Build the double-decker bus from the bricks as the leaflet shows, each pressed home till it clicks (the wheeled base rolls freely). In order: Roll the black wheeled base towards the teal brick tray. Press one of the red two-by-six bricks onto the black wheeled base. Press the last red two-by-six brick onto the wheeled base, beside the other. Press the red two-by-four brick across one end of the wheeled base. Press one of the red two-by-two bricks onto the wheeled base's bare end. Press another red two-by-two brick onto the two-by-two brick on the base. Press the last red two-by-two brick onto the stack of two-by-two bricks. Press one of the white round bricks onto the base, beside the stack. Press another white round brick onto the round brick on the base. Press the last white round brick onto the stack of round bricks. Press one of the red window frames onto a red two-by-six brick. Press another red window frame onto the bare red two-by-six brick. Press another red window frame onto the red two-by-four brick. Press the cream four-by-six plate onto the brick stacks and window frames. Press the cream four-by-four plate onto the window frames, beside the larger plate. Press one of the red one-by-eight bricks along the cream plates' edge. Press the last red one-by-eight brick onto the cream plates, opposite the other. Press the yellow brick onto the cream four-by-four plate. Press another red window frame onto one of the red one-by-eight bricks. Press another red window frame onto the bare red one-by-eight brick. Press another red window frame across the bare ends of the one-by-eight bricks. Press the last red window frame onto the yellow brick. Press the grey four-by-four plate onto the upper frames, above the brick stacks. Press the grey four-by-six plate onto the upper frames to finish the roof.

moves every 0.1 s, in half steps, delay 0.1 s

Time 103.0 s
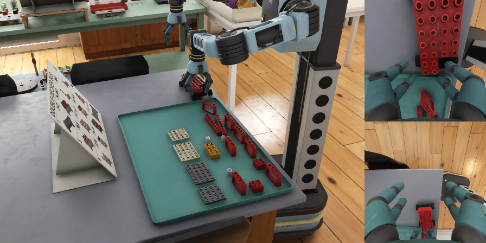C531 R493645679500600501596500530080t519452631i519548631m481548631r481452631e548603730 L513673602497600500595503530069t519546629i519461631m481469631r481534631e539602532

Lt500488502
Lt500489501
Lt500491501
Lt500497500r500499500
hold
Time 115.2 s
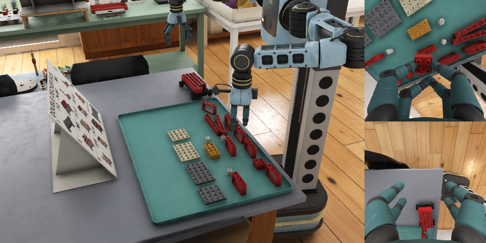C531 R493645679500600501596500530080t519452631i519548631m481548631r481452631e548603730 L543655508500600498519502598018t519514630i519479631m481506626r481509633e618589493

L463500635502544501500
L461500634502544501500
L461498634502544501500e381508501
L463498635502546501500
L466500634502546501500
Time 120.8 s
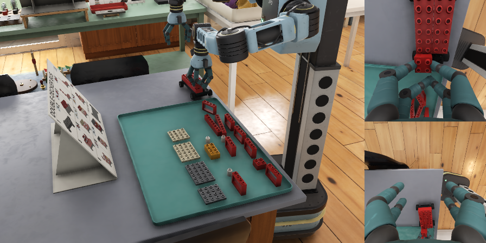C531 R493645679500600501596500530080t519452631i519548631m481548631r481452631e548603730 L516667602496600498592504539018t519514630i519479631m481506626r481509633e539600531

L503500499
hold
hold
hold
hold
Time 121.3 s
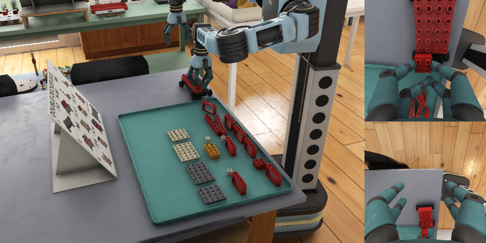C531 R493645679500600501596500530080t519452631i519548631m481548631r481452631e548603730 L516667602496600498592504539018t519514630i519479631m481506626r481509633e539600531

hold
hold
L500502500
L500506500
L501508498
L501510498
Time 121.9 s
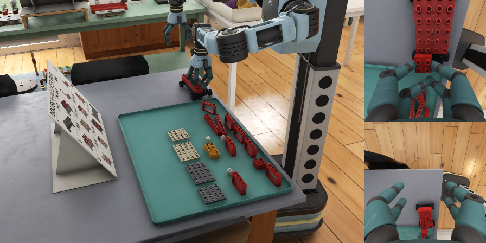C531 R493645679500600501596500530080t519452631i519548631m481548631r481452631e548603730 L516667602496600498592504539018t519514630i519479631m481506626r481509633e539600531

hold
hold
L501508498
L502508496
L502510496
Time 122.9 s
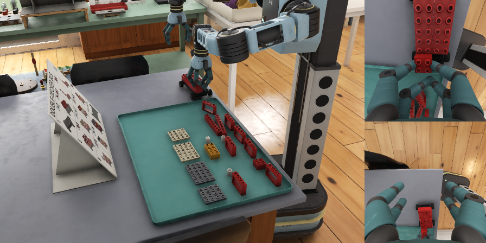C531 R493645679500600501596500530080t519452631i519548631m481548631r481452631e548603730 L516668602496600499592504539018t519514630i519479631m481506626r481509633e539600531

Lt500501500i500499500m500499500r500501500
Lt500503500i500497500m500497500r500503500
Lt500505500i500495500m500495501r500504500
Lt500518501i500483500m500473504r500520498
Lt500523500i500480499m500471504r500522497
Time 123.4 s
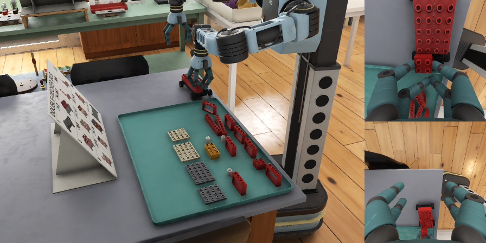C531 R493645679500600501596500530080t519452631i519548631m481548631r481452631e548603730 L516668602496600498592504539025t519517630i519476631m481503627r481514633e539600531

Lt500515501i500488500m500469503r500518498
Lt500504500i500499500m500480501
Li500505500
Li500505500m500494500r500501500
hold
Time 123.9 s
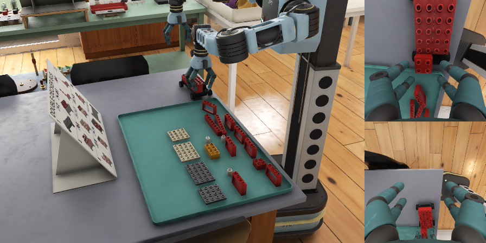C531 R493645679500600501596500530080t519452631i519548631m481548631r481452631e548603730 L516668602496600498592504539056t519535631i519463631m481469631r481534631e539600531

hold
Re501490498 L503488497
L503476497
L503458497
L505448494500498500500
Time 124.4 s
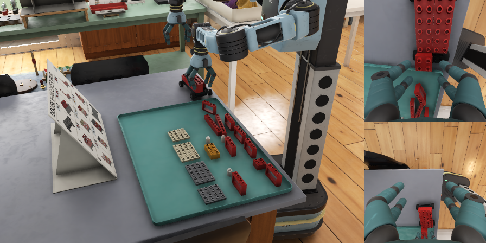C531 R493645679500600501596500529080t519452631i519548631m481548631r481452631e548602730 L516666602496600498592504539053t519534631i519465631m481466631r481534631e539598531

L508446482500492500500
L513452466500482500500
L519464454500470500500
L523476445500460500500
L525486441501454498500
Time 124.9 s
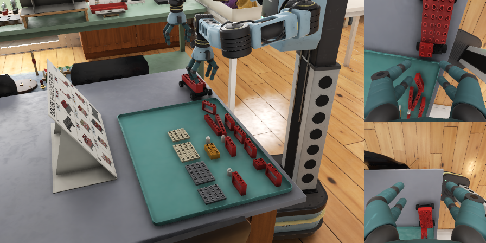C531 R493645679500600501596500530080t519452631i519548631m481548631r481452631e548602730 L518657597496600498587504549053t519534631i519465631m481466631r481534631e541594527

L525492439501452498500
L524498436499450497500
L523500434498450499500
L523502434498450499500
L524502436500452500500
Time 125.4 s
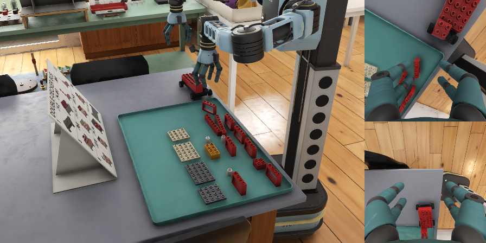C531 R493645679500600501596500529080t519452631i519548631m481548631r481452631e548602730 L523655585497600497566504575053t519534631i519465631m481466631r481534631e549593516

L526502437501452498500
L526502437501450498500t500495500i500505500m500505500r500495500
L526504437499450497500
L526504437498450499500t500495500i500505500r500495500
L526504437498452499500t500499500i500502500m500501500r500498500
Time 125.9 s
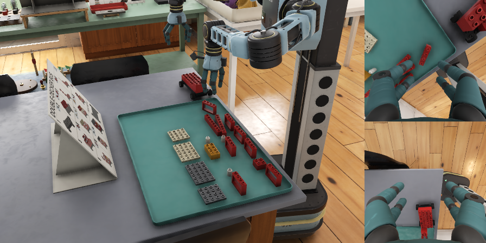C531 R493645679500600501596500529080t519452631i519548631m481548631r481452631e548602730 L528656572499600497537503593045t519530631i519469631m481470631r481531631e559594505

L526502437500450500500t500493499i500511498m500510498r500489498
L524502436500450500500t500499500i500501500m500501500r500498500
L524500436500450500500t500493499i500511498m500511498r500489498
L523502436500452500500t500501501i500498501m500498501r500503501
L524502436500452500500
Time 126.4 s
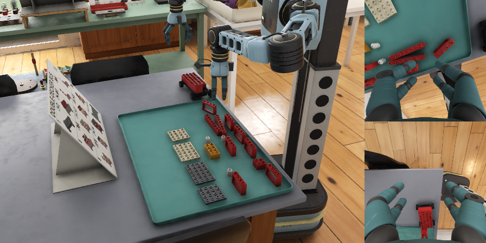C531 R493645679500600501596500529080t519452631i519548631m481548631r481452631e548602730 L533657560500600497503503600032t519525631i519476630m481477630r481523630e572593497

L524502436500452500500m500495501r500505501
L527502435500450500500t500502500i500497500r500503500
L525502435499450497500
L525502435499450497500
L524502436500450500500
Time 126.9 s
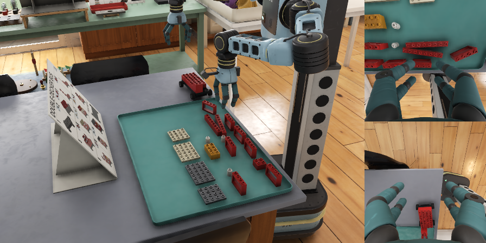C531 R493645679500600501596500529080t519452631i519548631m481548631r481452631e548602730 L538657547501600498468502595039t519528631i519473631m481473631r481527631e587592492

L524502436500450500500
L524500436500452500500
L524500436500452500500
L524502436500452500500e564498500
L524504436498450499500
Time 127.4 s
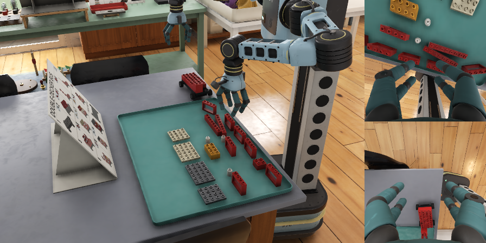C531 R493645679500600501596500529080t519452631i519548631m481548631r481452631e548602730 L542658534501600499438502579039t519528631i519472631m481473631r481528631e602590491

L524504436498450499500
L524502436498450499500
L524502436500450500500
Re499500497 L524502436500450500500e551498510
L524502438499452502500
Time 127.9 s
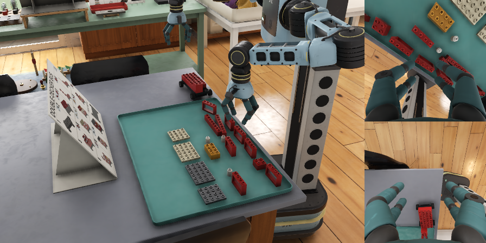C531 R493645679500600501596500530080t519452631i519548631m481548631r481452631e548603730 L547658521502600500415502553039t519528631i519472631m481473631r481528631e614589492

L524502438499452502500
L524502438500452500500
L525502439498450499500
L526502437498450499500
L526504437498450499500
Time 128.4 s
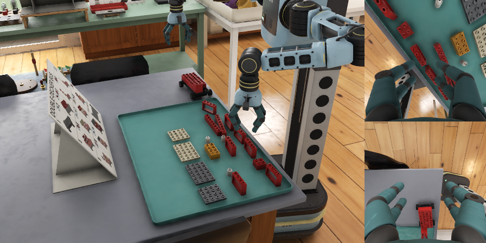C531 R493645679500600501596500530080t519452631i519548631m481548631r481452631e548603730 L551659509502600500402501521039t519528631i519472631m481473631r481528631e623588494

L524504438500450500500
L522506437499450502500
L521512439499452502500
L522518442498454499500e515504505
L519526454498460499500
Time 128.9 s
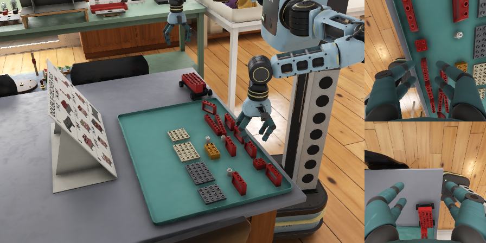C531 R493645679500600501596500530080t519452631i519548631m481548631r481452631e548603730 L555661496501600501401501486039t519528631i519472631m481473631r481528631e629587497

L515530467498468499500
L507528484499480502500
L504522495
L503514499
hold
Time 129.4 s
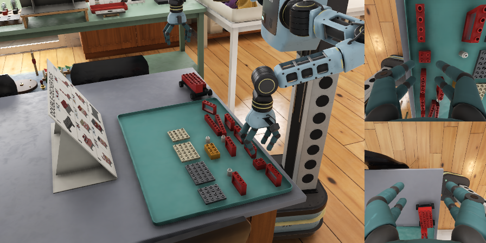C531 R493645679500600501596500530080t519452631i519548631m481548631r481452631e548603730 L557666491501600501405501469039t519528631i519472631m481473631r481528631e630588497

L502502501
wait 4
L501498503
L500498504
hold
L501498503
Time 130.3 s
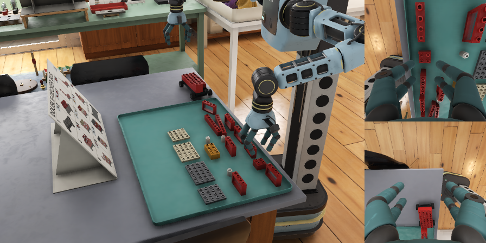C531 R493645679500600501596500530080t519452631i519548631m481548631r481452631e548603730 L557667491500600501405501469039t519528631i519472631m481473631r481528631e629588497

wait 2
L503504499
L504512495
L505524494499500497500
L505534494
L504540495
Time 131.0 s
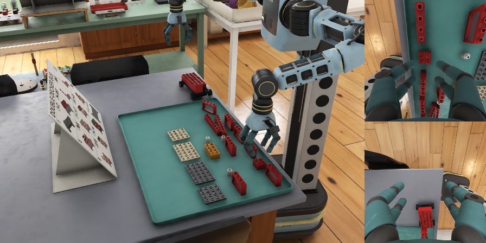C531 R493645679500600501596500530080t519452631i519548631m481548631r481452631e548603730 L557668491501600501405501469039t519528631i519472631m481473631r481528631e629588497

L505540498
L504538500
L504532502
L502524501
L500516500
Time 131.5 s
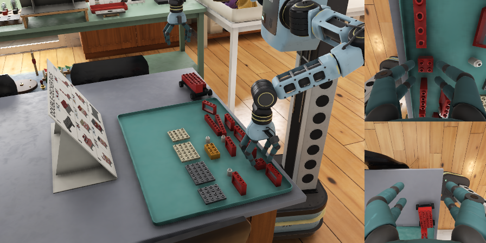C531 R493645679500600501596500530080t519452631i519548631m481548631r481452631e548603730 L558676490502600500405502469039t519528631i519472631m481473631r481528631e626588495

hold
hold
hold
hold
Lt500495500i500505500m500505500r500495500
hold
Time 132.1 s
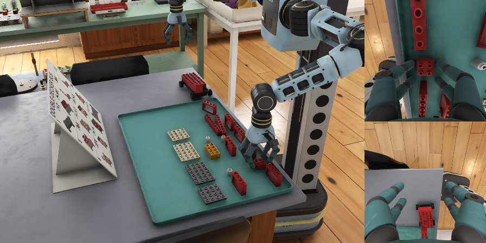C531 R493645679500600501596500530080t519452631i519548631m481548631r481452631e548603730 L557679490502600500405502469039t519528631i519472631m481473631r481528631e625588495

Lt500495500r500495500
Lt500495500i500505500m500505500r500495500
Lt500495500i500505500m500504500r500495500
Lt500495500m500504500r500495500
Lt500494500i500505500m500504500r500495500
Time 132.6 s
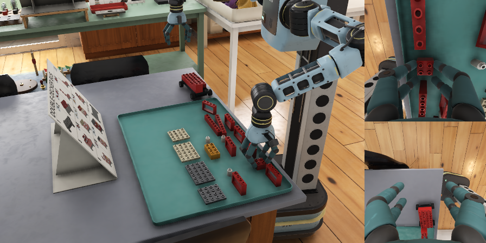C531 R493645679500600501596500530080t519452631i519548631m481548631r481452631e548603730 L557678490502600500405502469026t519521631i519478631m481480631r481520631e625588495

Lt500494500i500505500m500504500r500495500
Lt500493499i500506500m500504500r500495500
Lt500498499i500501499m500504500r500495500
Lt500499499m500504500r500495500
Li500502499m500504500r500495500
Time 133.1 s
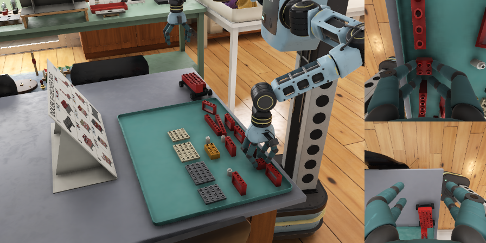C531 R493645679500600501596500529080t519452631i519548631m481548631r481452631e548603730 L557678490502600500405502469024t519518632i519478632m481485631r481513631e625588495

Li500502499m500504500r500495500
Li500501500m500504500r500495500
L502502501t500499500m500504500r500495500
Lt500495498i500507498m500505498r500495497
Lt500486495i500521493m500517492r500483491
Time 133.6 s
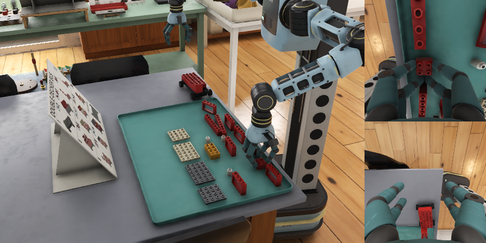C531 R493645679500600501596500530080t519452631i519548631m481548631r481452631e548603730 L557678490502600500405502469026t519519632i519476632m481491631r481506631e625588495

Lt500494499i500506499m500504500r500498500
Lt500501500i500499500
Lm500502501
Lt500492497i500514496m500511495r500489495
Lt500482493i500528489m500523486r500477485
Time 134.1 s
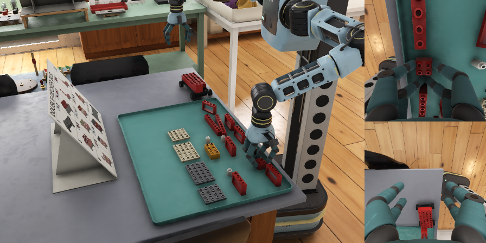C531 R493645679500600501596500530080t519452631i519548631m481548631r481452631e548603730 L557678490502600500405502469026t519519631i519476631m481493632r481506632e625588495

L502490501t500476489i500537482m500531478r500469477
L502472501i500534482
L504442502m500528479e528500511
L505414502r500472480
L503394512
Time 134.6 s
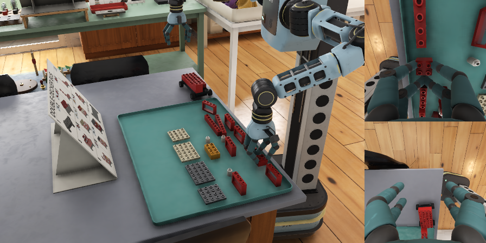C531 R493645679500600501596500530080t519452631i519548631m481548631r481452631e548603730 L558673490502600500405502469018t519515630i519480631m481496630r481502629e626587496

L497388527500504500500m500528480
L486402551500512500500
L474428578500526500500e487506494
L464456600501538498500
L461476612500544500500
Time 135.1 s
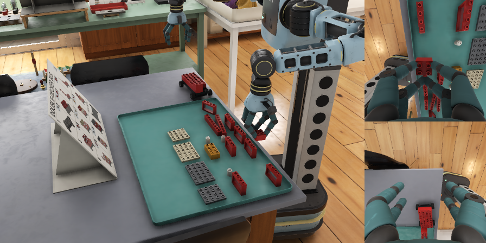C531 R493645679500600501596500529080t519452631i519548631m481548631r481452631e548603730 L555655498501600500403501476018t519515630i519480631m481496630r481502629e631587498

L461488616502546501500
L462494619502546501500
L462496619502546501500
L462498619502546501500
L462496619502546501500
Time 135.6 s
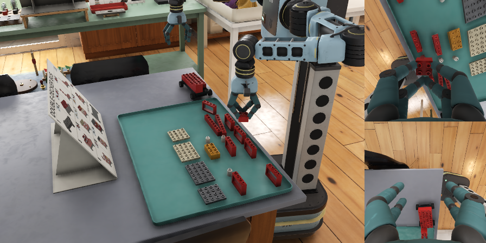C531 R493645679500600501596500530080t519452631i519548631m481548631r481452631e548603730 L547652521501600499400501508018t519515630i519480631m481496630r481502629e619588493

L463494620503546499500
L464494618502546501500
L462494617502546501500
L461494614502546501500e367510517
L461494614502546501500
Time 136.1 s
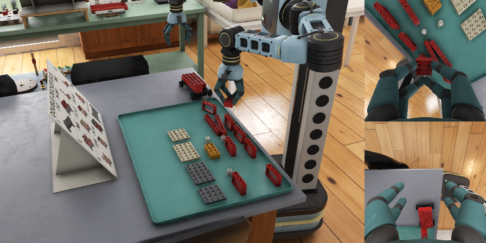C531 R493645679500600501596500530080t519452631i519548631m481548631r481452631e548603730 L539652545501600499408501539018t519515630i519480631m481496630r481502629e596591491

L461496614502546501500
L461498616502546501500
L462498617502546501500e374504559
L461498616502546501500
L462496617501546503500
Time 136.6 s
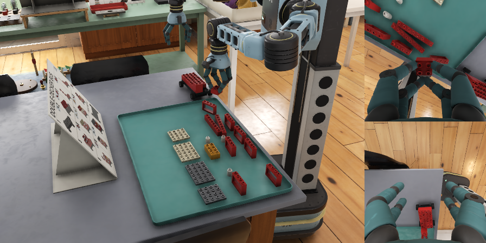C531 R493645679500600501596500530080t519452631i519548631m481548631r481452631e548603730 L531651568501600499425502566018t519515630i519480631m481496630r481502629e569592499

L462496617501546503500
L464496618501546503500
L463496615502546501500
L463498615502540501500
L462504617502532501500
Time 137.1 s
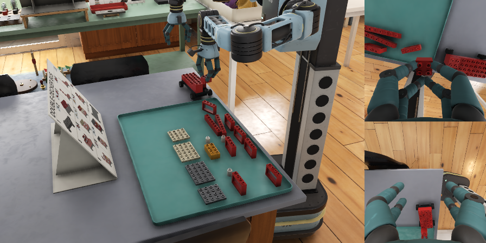C531 R493645679500600501596500530080t519452631i519548631m481548631r481452631e548603730 L523651591501600498450502587018t519515630i519480631m481496630r481502629e548593517

L466518605501522503500
L475534581
L483544552
L491546525
L495536506
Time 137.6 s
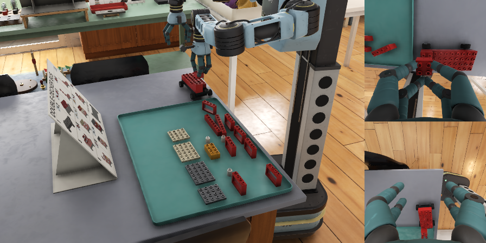C531 R493645679500600501596500530080t519452631i519548631m481548631r481452631e548603730 L518656609501600498461502592018t519515630i519480631m481496630r481502629e537596535

hold
L501508498502500501500
L502502496
hold
hold
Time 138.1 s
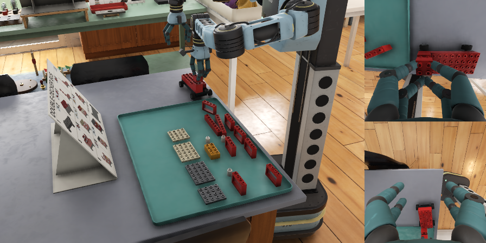C531 R493645679500600501596500530080t519452631i519548631m481548631r481452631e548603730 L517659609500600499461501592018t519515630i519480631m481496630r481502629e537598536

hold
hold
hold
L502500496
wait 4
L503502499
L503504499
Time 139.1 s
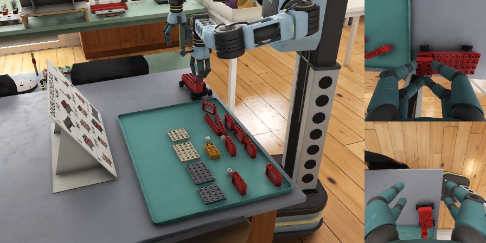C531 R493645679500600501596500530080t519452631i519548631m481548631r481452631e548603730 L517660609500600499461501592018t519515630i519480631m481496630r481502629e537598536

L503506499498500499500
hold
L501504498
hold
L503502499
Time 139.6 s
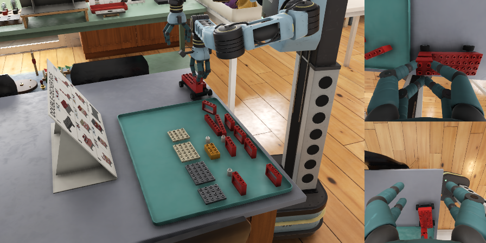C531 R493645679500600501596500530080t519452631i519548631m481548631r481452631e548603730 L517661609501600498461502592018t519515630i519480631m481496630r481502629e537598536

L503502499
L503502499
L503504499
hold
L501504498
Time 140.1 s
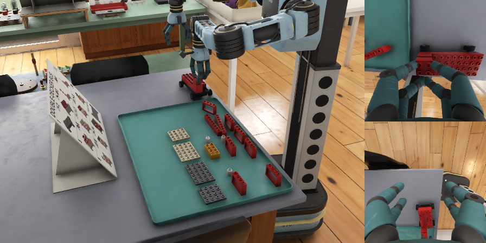C531 R493645679500600501596500530080t519452631i519548631m481548631r481452631e548603730 L517661609501600498461502592018t519515630i519480631m481496630r481502629e537598536

L503506499
hold
L503498499
hold
hold
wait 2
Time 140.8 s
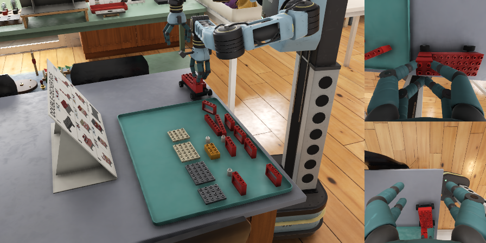C531 R493645679500600501596500530080t519452631i519548631m481548631r481452631e548603730 L517661609501600498461502592018t519515630i519480631m481496630r481502629e537598536

hold
L501500498
L499498497501498498500
L498500499
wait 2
L503502499
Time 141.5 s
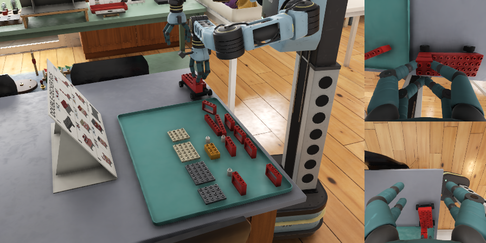C531 R493645679500600501596500529080t519452631i519548631m481548631r481452631e548603730 L517661609501600498461502592018t519515630i519480631m481496630r481502629e537599537

L503504499
L503506499
hold
L503500499
hold
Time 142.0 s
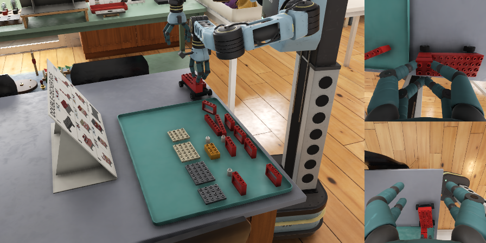C531 R493645679500600501596500530080t519452631i519548631m481548631r481452631e548603730 L517662609501600498461502592018t519515630i519480631m481496630r481502629e537599537

hold
hold
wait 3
L503502497
L503508497
L503510497
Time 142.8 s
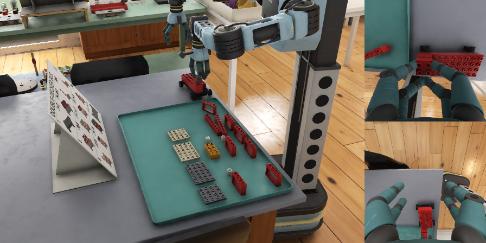C531 R493645679500600501596500530080t519452631i519548631m481548631r481452631e548603730 L517662609501600498461502592018t519515630i519480631m481496630r481502629e537599537

L503512499
L503512499
Lt500480491i500534481
L503510499
hold
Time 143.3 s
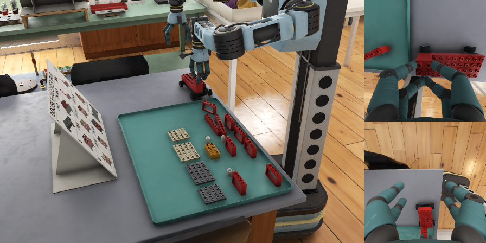C531 R493645679500600501596500530080t519452631i519548631m481548631r481452631e548603730 L516662609501600498461502592018t519515630i519480630m481496630r481502629e537599537

L503512499
hold
hold
hold
L503512497
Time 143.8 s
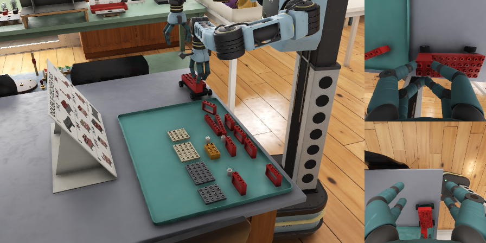C531 R493645679500600501596500529080t519452631i519548631m481548631r481452631e548603730 L517663609501600498461502592018t519515630i519480630m481496630r481502629e537599537

hold
hold
hold
hold
L501502498
hold
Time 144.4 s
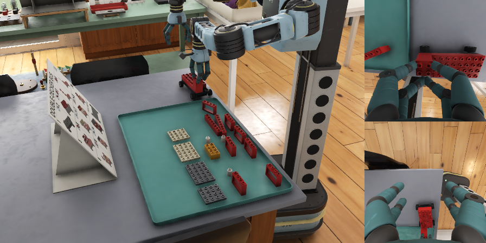C531 R493645679500600501596500530080t519452631i519548631m481548631r481452631e548603730 L517663609500600498461502592018t519515630i519480630m481496630r481502629e537599537

hold
L501502498t500484494i500527488m500522486r500478486
Lt500495498i500510497m500508496r500492496
Lt500501500i500499500m500499500r500501500
Lt500503500i500497500m500497500r500503500
